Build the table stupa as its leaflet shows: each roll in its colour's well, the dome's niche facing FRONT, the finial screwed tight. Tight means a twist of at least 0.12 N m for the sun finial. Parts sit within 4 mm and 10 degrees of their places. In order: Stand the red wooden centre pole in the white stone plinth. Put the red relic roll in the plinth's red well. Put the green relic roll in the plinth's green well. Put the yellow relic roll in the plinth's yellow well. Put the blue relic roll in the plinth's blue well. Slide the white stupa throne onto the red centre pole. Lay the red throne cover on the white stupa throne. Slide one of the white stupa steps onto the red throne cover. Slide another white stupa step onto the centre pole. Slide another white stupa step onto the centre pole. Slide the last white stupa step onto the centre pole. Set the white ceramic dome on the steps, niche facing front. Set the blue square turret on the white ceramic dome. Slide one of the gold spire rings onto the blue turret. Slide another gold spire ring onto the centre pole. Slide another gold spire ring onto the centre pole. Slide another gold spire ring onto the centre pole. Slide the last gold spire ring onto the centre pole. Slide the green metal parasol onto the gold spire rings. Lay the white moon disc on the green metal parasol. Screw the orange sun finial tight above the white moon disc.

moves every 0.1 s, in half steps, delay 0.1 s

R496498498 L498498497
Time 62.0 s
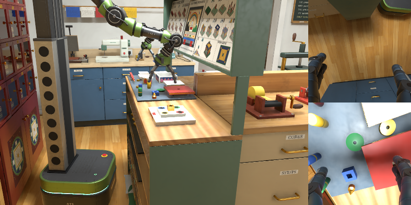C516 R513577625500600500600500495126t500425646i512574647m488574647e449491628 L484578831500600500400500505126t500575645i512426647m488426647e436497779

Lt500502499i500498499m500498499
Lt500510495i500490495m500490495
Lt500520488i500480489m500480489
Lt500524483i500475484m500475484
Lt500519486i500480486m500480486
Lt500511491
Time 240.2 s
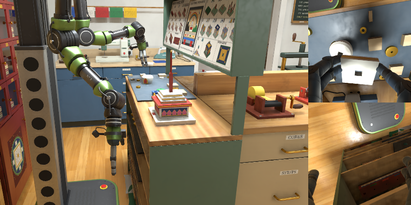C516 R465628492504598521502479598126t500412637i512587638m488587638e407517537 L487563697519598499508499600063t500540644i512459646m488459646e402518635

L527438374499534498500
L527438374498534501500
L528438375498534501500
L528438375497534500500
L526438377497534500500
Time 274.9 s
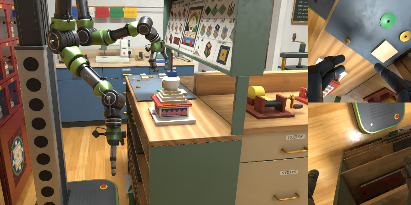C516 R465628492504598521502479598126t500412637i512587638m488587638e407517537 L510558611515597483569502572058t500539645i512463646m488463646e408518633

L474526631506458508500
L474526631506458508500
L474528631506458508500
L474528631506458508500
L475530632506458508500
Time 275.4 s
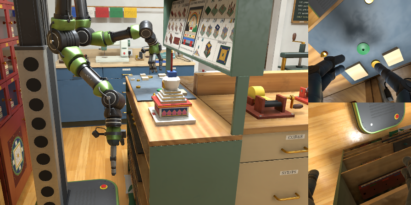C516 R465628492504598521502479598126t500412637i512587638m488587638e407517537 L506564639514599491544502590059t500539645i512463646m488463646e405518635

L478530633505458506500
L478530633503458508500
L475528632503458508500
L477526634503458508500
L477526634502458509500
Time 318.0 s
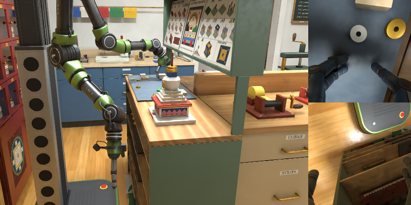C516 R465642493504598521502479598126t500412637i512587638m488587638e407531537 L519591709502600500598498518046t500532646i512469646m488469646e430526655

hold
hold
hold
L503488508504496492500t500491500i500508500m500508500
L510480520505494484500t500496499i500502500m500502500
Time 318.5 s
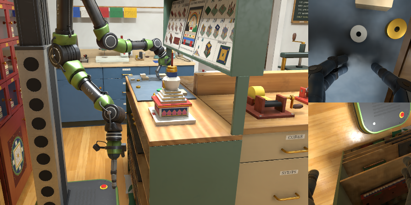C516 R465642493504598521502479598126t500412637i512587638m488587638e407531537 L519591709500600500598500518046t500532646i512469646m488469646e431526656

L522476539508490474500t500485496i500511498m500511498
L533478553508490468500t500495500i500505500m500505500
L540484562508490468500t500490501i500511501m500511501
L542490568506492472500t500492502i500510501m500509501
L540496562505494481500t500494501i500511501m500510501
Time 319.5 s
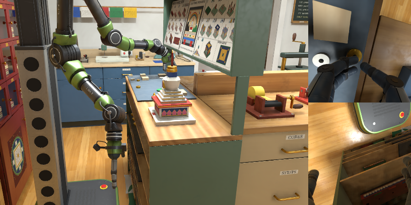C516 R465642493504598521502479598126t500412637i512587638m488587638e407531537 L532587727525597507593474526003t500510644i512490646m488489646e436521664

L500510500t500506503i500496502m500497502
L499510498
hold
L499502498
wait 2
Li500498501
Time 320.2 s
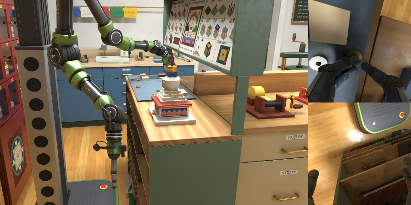C516 R465642493504598521502479598126t500412637i512587638m488587638e407531537 L533589727525597507593474526004t500512645i512491646m488490646e437521665

hold
L499502498i500497501m500499500
L498504497
L495504491
L492504483i500496502
L489504476m500499501
L483504468499500498500
L481506462i500493503
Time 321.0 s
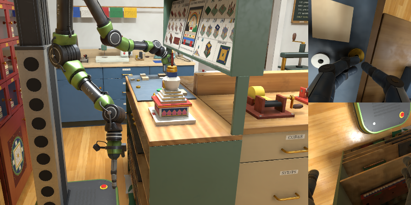C516 R465642493504598521502479598126t500412637i512587638m488587638e407531537 L532589725525596507593474526004t500512645i512492645m488489647e436522664

L477508457
L477510454i500492503
L475512451
L475512451
L479502456i500501499
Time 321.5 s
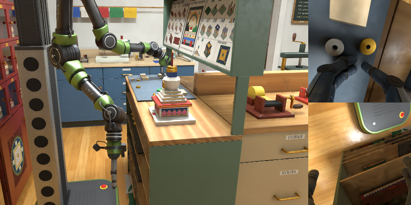C516 R465642493504598521502479598126t500412637i512587638m488587638e407531537 L528591718526596507593474526007t500512645i512487648m488488647e430526657

L480504457500500500500
L481506462i500502499
L484506467i500501500
L488508474m500499500
L490506480
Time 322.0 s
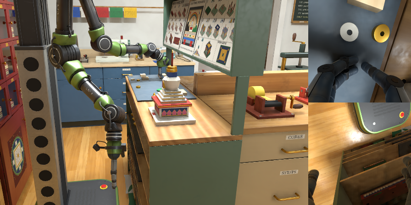C516 R465642492504598521502479598126t500412637i512587638m488587638e407531537 L524592709526596507593473526004t500512645i512490646m488491646e424529651

L493506488
Lm500496501
Li500496502
Li500495502m500495502
Lm500494502
Li500494503m500494503
L501500502498500501500t500509500i500484502m500484502
L508492507496500505500t500517500i500472502m500472502
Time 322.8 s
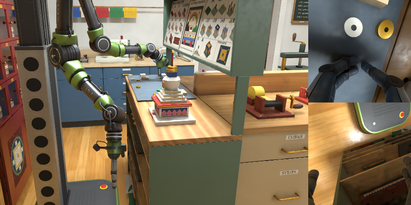C516 R465642492504598521502479598126t500412637i512587638m488587638e407531537 L523592707526596508593473526003t500512645i512492645m488491645e422529650

L518488517496500511500t500519500i500467500m500467500
L531490527495500516500t500513500i500469500m500470500
L538496539493500518500i500478499m500478499
L539500548497500515500
L528502556496500511500i500495500m500495500
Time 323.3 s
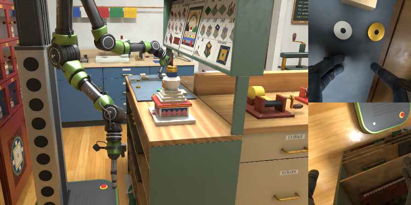C516 R465642492504598521502479598126t500412637i512587638m488587638e407531537 L527590711518598505595481526055t500531645i512459646m488458646e430526655

L511502560498500507500i500501500m500504500
L498504560499500506500i500506501m500508501
L490504556499500506500i500509501m500512501
L488504547i500510501m500512501
L488504534498500504500i500510501m500511501
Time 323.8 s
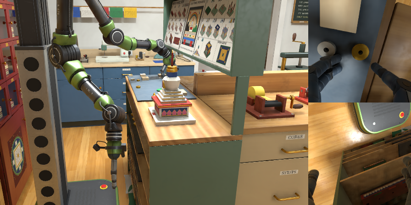C516 R465642492504598521502479598126t500412637i512587638m488587638e407531537 L530591722511599503596488527056t500532645i512458646m488459646e440519665

L491506522i500509500m500509500
L494506512500500503500i500508500m500507500
Li500506500
Li500505501
hold
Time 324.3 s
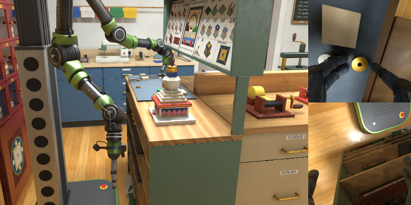C516 R465642492504598521502479598126t500412637i512587638m488587638e407531537 L529592727508600502596492527044t500532645i512470646m488472646e443517669

Lm500500501
Lm500499501
Li500501501m500498500
Lm500497500
Li500500501
Lt500496500i500504500m500502500
Lt500497500i500503500
Lt500494499i500505499m500505499
L495504496500502500500t500492498i500508499m500507499
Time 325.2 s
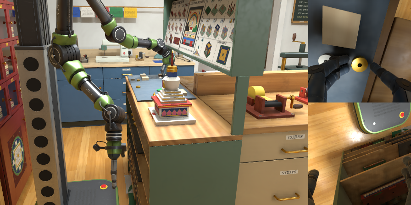C516 R465642492504598521502479598126t500412637i512587638m488587638e407531537 L529592728508600502596492527039t500529645i512472647m488473647e443516669

L492502496t500492498i500508499m500507499
L489502496500500503500t500494498i500507499m500506499
L489502496498500504500t500495499i500506499m500506499
L491502495498500507500t500503502i500497501m500497501
Lm500496501
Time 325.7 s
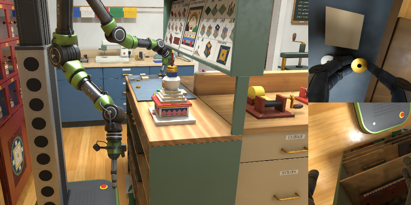C516 R465642493504598521502479598126t500412637i512587638m488587638e407531537 L527592727506600501596494527027t500523644i512479645m488479645e442517669

Lt500503502i500495502m500495502
Lm500495502
Lt500499500i500495502m500495502
Lt500495500i500502501m500502501
Lt500493499i500504500m500504500
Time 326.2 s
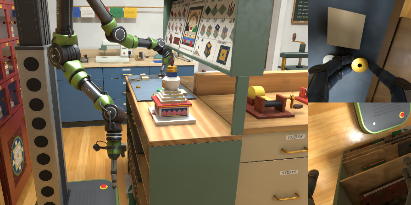C516 R465642493504598521502479598126t500412637i512587638m488587638e407531537 L527592727504600501596496527032t500527646i512477646m488477646e443516669

Li500505500m500505500
L498504497500500500500t500498500i500501500m500501500
Lt500495498i500503499m500503499
L500504497t500492497i500505498m500505498
Lt500489496i500507498m500507498
hold
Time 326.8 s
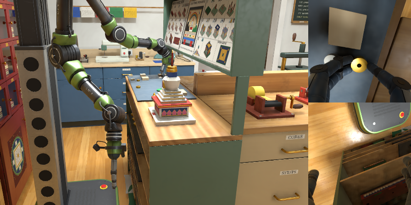C516 R465642492504598521502479598126t500412637i512587638m488587638e407531537 L527592727503600501596496527027t500523646i512479647m488479647e443516669

Lt500491497
Lt500492498
hold
hold
L500496490502500493500
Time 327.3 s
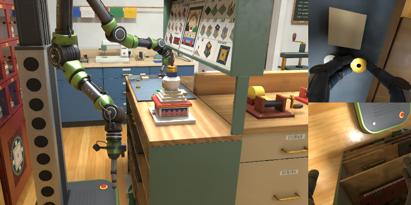C516 R465642492504598521502479598126t500412637i512587638m488587638e407531537 L527592727503600501596497527026t500522645i512478646m488479646e443516669

L501488482503500488500
L500484464505500486500
L501480449503500488500
L489478430
L475476418
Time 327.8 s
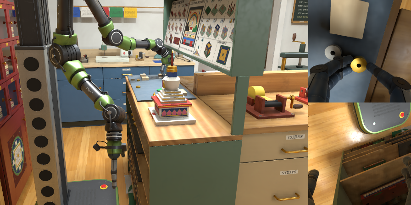C516 R465642493504598521502479598126t500412637i512587638m488587638e407531537 L527590721510599503596490527026t500522645i512479646m488479646e438521664

L455468418
L443462425
L436454436
L438452439
L458448419500502500500
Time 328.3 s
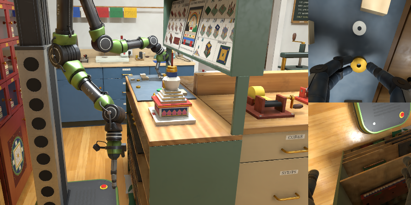C516 R465642493504598521502479598126t500412637i512587638m488587638e407531537 L517583706511599503596488527026t500522645i512479646m488479647e425529651

L480444395500506500500
L498442376498512501500
L504444371500520503500
L506446370500528503500
L505448368498536501500
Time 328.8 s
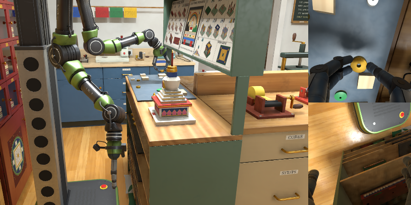C516 R465642492504598521502479598126t500412637i512587638m488587638e407531537 L514571683511599503598489519026t500522645i512479646m488479647e414532642

L503448366497540502500
L503450366497542502500
L505448365500542503500
L505446365500544503500
L506444364500544503500
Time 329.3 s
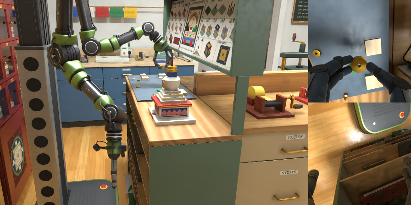C516 R465642492504598521502479598126t500412637i512587638m488587638e407531537 L514561656510600500599490491026t500522645i512479646m488479647e411532638

L506442364497544502500
L505440362497544502500
L505440362498544501500
L505440362500544503500
L506440364500544503500
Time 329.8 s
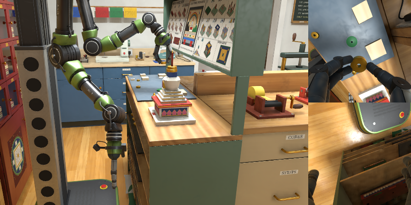C516 R465642492504598521502479598126t500412637i512587638m488587638e407531537 L515549627507600497592492461026t500522645i512479646m488479647e416532636

L506442364500542503500
L506442364498542501500
L506444364498542501500
L508446366500544503500
L508448366501544502500
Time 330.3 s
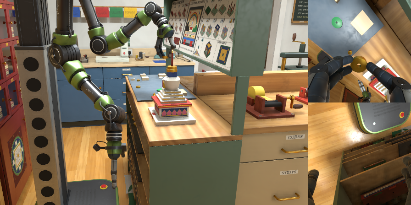C516 R465642492504598521502479598126t500412637i512587638m488587638e407531537 L516537598505600496575494435026t500522645i512479646m488479647e428529630

L508450366501542502500
L509446364500542500500
L511442366498542501500
L511442366498542501500
L511444366501542502500
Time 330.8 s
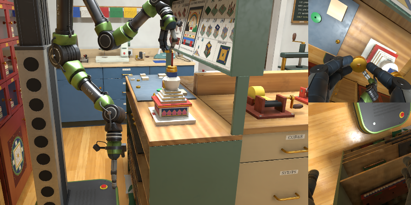C516 R465642492504598521502479598126t500412637i512587638m488587638e407531537 L518528573502600496554495416026t500522645i512479646m488479647e442522618

L508446366501538502500
L509450367500534500500
L508462376500524500500
L506476390499516498500
L501496416
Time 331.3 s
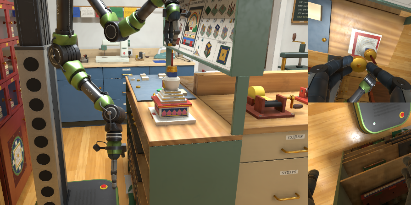C516 R465642492504598521502479598126t500412637i512587638m488587638e407531537 L520517542500600497529497404026t500522645i512479646m488479647e454510602

L499512446497504500500
L498516474
hold
L499502498
hold
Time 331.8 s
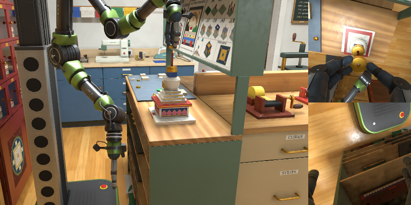C516 R465642492504598521502479598126t500412637i512587638m488587638e407531537 L521519532500600496527497404026t500522645i512479646m488479647e455506596

hold
hold
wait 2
L495496506
hold
hold
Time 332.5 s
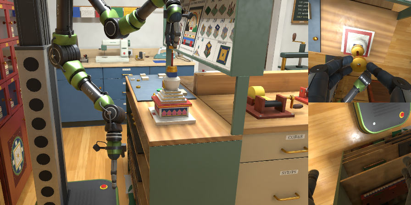C516 R465642492504598521502479598126t500412637i512587638m488587638e407531537 L521519532500600496527496404026t500522645i512479646m488479647e455506596

L497498502
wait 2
L498508501501500502500
L497518500501500504500
L497524502
L497524502
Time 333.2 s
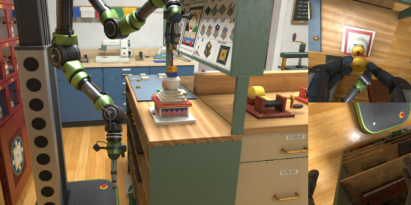C516 R465642492504598521502479598126t500412637i512587638m488587638e407531537 L521520532499600497527497404026t500522645i512479646m488479647e455506596

L497528502
L496536501
L494550502
L494558505
L494554505
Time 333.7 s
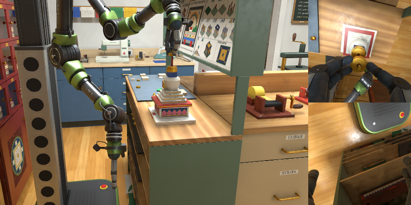C516 R465642492504598521502479598126t500412637i512587638m488587638e407531537 L521526532498600497527497404026t500522645i512479646m488479647e453508598

L496544505
L497530502
L497518502t500494498i500506498m500506498
Lt500498500i500502500m500502500
Lt500501500i500499500m500499500
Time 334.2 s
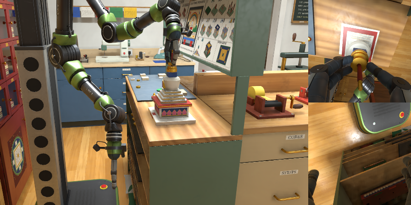C516 R465642492504598521502479598126t500412637i512587638m488587638e407531537 L520536533498600497527497404026t500522645i512479646m488479646e451511600

Lt500502500i500497500m500497500
Lt500503500i500496500m500496500
Lt500504500i500495500m500495500
Lt500507500i500493500m500492500
L498498501i500494500
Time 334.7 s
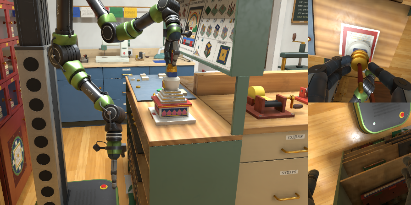C516 R465642492504598521502479598126t500412637i512587638m488587638e407531537 L520537533498600497527497404034t500526646i512475647m488475647e451511600

hold
Lt500502500
hold
hold
L497476502
L497448502
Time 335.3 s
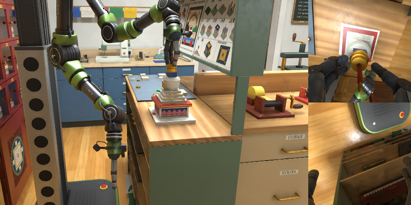C516 R465642492504598521502479598126t500412637i512587638m488587638e407531537 L520537533498600497527497404046t500532646i512469647m488469647e451511600

L495412504
L493390510
L486396534
L476420564t500499500i500501500m500501500
L469456597501498502500
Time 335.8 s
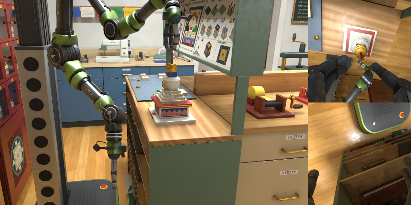C516 R465642492504598521502479598126t500412637i512587638m488587638e407531537 L520521534498600496527497404046t500532646i512469647m488469647e454507598

L463486619
L460510629503498500500t500496499i500503499m500503499
L459526630503498500500t500499500i500501500m500501500
L457540628t500496499i500503499m500503499
L455550625503496500500t500500501i500501500m500501500
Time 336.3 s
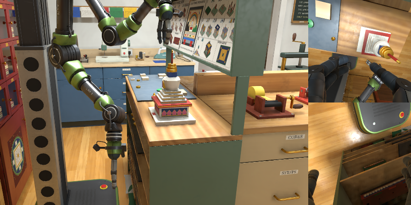C516 R465642492504598521502479598126t500412637i512587638m488587638e407531537 L513517557499600497528497404041t500529645i512471646m488471646e450515609

L457560621t500497500i500502500m500502500
L456566617t500501501i500500501m500500501
L458574613503498500500t500501500
L458580606
L457586601503498500500
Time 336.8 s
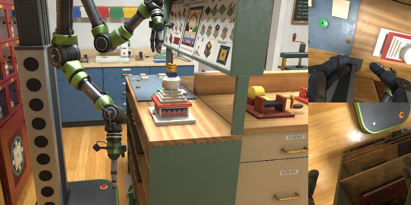C516 R465642492504598521502479598126t500412637i512587638m488587638e407531537 L504531585499600498530498405040t500529646i512472647m488472647e435526623

L454588598
L453586599500496500500
L452586602
L455584603502496499500
L458584603
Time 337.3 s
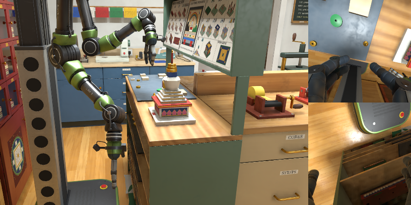C516 R465642492504598521502479598126t500412637i512587638m488587638e407531537 L497548604499600498532498405040t500529646i512472647m488472647e416532633

L456580604
L458580606503498500500
L454578608503496500500
L454578608
L453576607
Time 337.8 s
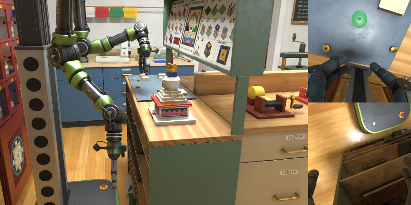C516 R465642492504598521502479598126t500412637i512587638m488587638e407531537 L487567628499600499534499406040t500529646i512472647m488472647e400533635

L452574605502498499500
L456566597
L460558586
L470546569503500500500
L476536551
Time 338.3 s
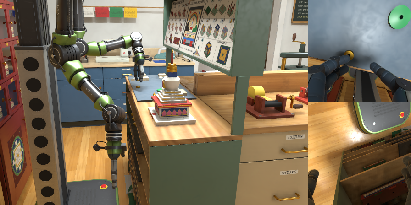C516 R465642492504598521502479598126t500412637i512587638m488587638e407531537 L480580648500600499535499406040t500529646i512472647m488472647e394533632

L486522531
hold
hold
hold
hold
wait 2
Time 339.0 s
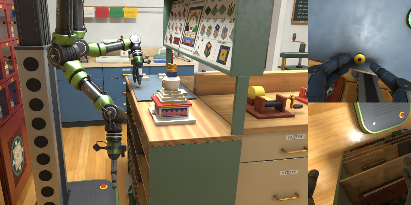C516 R465642492504598521502479598126t500412637i512587638m488587638e407531537 L477585654500600500535500406040t500529646i512472647m488472647e394533632

hold
L499500498
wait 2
L500516497
L502530496
L502538496
L500534497t500495500i500505500m500505500
L499524498i500506500m500506500
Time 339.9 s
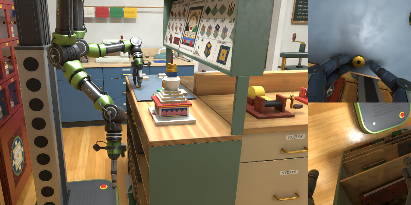C516 R465642492504598521502479598126t500412637i512587638m488587638e407531537 L477589654499600500535500406040t500529646i512472647m488472647e395533632

L499514498t500495500
Lt500495500i500506500m500506500
L499504498t500495500i500506500m500506500
Lt500495500m500506500
Lt500495500i500506500m500506500
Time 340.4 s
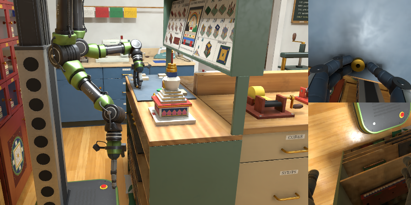C516 R465642492504598521502479598126t500412637i512587638m488587638e407531537 L477592654500600500535500406026t500522646i512478647m488479647e395533632

Lt500495500i500506500m500506500
Lt500499500i500503500m500501500
Lt500496498i500503498m500504498
Lt500493497i500505498m500506498
Lt500490496i500507497m500508497
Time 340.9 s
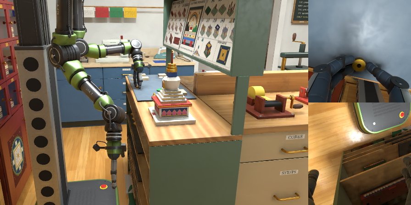C516 R465642492504598521502479598126t500412637i512587638m488587638e407531537 L477592654500600500535500406021t500520646i512482647m488482647e395533632

hold
L497492500
L498472497
L506452478
L518436448
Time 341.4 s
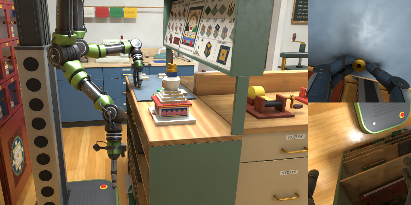C516 R465642492504598521502479598126t500412637i512587638m488587638e407531537 L477590653500600500535500406019t500519645i512483646m488482647e394533632

L528428421
L533422404
L533420399
L532418397499500498500
L534418396
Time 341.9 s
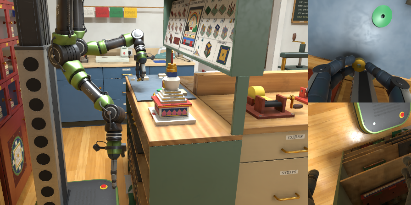C516 R465642492504598521502479598126t500412637i512587638m488587638e407531537 L483575636499600501535501406019t500519645i512483646m488482647e394533633

L537420394
L540422391
L538422392
L537422394
L537422394
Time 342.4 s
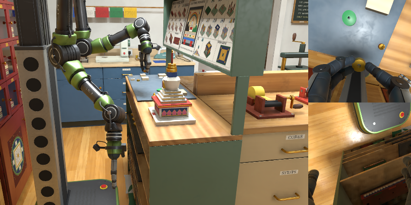C516 R465642492504598521502479598126t500412637i512587638m488587638e407531537 L491558614500600501535501406019t500519645i512483646m488482647e403533635

L538424392
L540426391
L542428390
L542428390
L540430388
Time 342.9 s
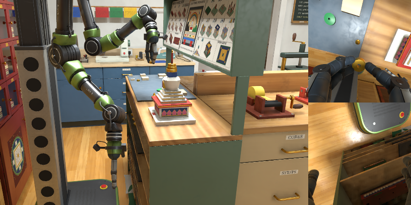C516 R465642492504598521502479598126t500412637i512587638m488587638e407531537 L500543591500600500535500406019t500519645i512483646m488482647e420531630

L539430390
L539432390
L540432388
L542434387
L544436386
